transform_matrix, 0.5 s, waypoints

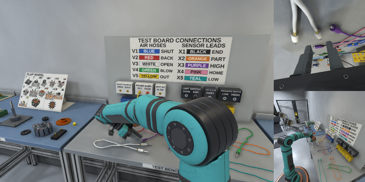R 555 258 48, 9 -76 -64, 99 12 0, 29. Base. Camera -167 163 563, 93 14 -33, 14 -99 -1
matrix: -0.083 0.992 0.093 0.555 0.634 0.124 -0.763 0.258 -0.769 -0.005 -0.640 0.048; gripper: 0.029
base: 0.000 0.000 0.000

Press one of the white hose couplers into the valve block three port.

matrix: -0.078 0.992 0.096 0.558 0.641 0.124 -0.757 0.243 -0.763 0.002 -0.646 0.017; gripper: 0.025
